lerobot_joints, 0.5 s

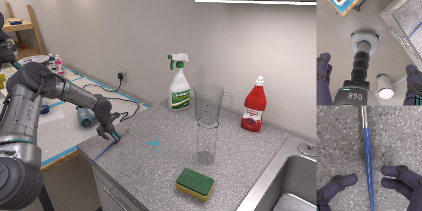R joints 122 -11 -33 93 -127 38 -112, 390 -280 17, 15 -8 -99, -49 -87 0, 24, tips 0 -18 84, 8 17 85, -8 17 84. L joints 132 -14 82 35 129 113 -36, 323 -44 296, 0 0 -100, 0 -100 0, 83, tips 0 50 96, 8 -49 97, -8 -49 97. Torso joints 345. Camera -263 -460 525, 87 0 -48, -2 -100 -3
{"right_j1.pos": 121.9, "right_j2.pos": -11.3, "right_j3.pos": -32.9, "right_j4.pos": 92.7, "right_j5.pos": -126.6, "right_j6.pos": 38.3, "right_j7.pos": -112.0, "right_grip.pos": 28, "right_thumb_x.pos": 0.0, "right_thumb_y.pos": -17.8, "right_thumb_z.pos": 84.2, "right_index_x.pos": 7.6, "right_index_y.pos": 17.3, "right_index_z.pos": 85.0, "right_middle_x.pos": -7.6, "right_middle_y.pos": 16.9, "right_middle_z.pos": 84.3, "left_j1.pos": 132.1, "left_j2.pos": -13.7, "left_j3.pos": 82.5, "left_j4.pos": 34.6, "left_j5.pos": 129.1, "left_j6.pos": 113.1, "left_j7.pos": -36.2, "left_grip.pos": 100, "left_thumb_x.pos": 0.0, "left_thumb_y.pos": 50.0, "left_thumb_z.pos": 96.0, "left_index_x.pos": 7.6, "left_index_y.pos": -49.3, "left_index_z.pos": 96.7, "left_middle_x.pos": -7.6, "left_middle_y.pos": -49.3, "left_middle_z.pos": 96.7, "t1.pos": 344.8}

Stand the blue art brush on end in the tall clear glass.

{"right_j1.pos": 106.8, "right_j2.pos": -0.7, "right_j3.pos": -41.0, "right_j4.pos": 55.2, "right_j5.pos": -136.1, "right_j6.pos": 64.8, "right_j7.pos": -96.8, "right_grip.pos": 29, "right_thumb_x.pos": 0.0, "right_thumb_y.pos": -17.9, "right_thumb_z.pos": 84.7, "right_index_x.pos": 7.6, "right_index_y.pos": 17.6, "right_index_z.pos": 84.9, "right_middle_x.pos": -7.6, "right_middle_y.pos": 16.7, "right_middle_z.pos": 84.2, "left_j1.pos": 132.2, "left_j2.pos": -13.6, "left_j3.pos": 82.5, "left_j4.pos": 34.8, "left_j5.pos": 129.1, "left_j6.pos": 113.0, "left_j7.pos": -36.2, "left_grip.pos": 100, "left_thumb_x.pos": 0.0, "left_thumb_y.pos": 50.0, "left_thumb_z.pos": 96.0, "left_index_x.pos": 7.6, "left_index_y.pos": -49.3, "left_index_z.pos": 96.7, "left_middle_x.pos": -7.6, "left_middle_y.pos": -49.3, "left_middle_z.pos": 96.7, "t1.pos": 344.8}
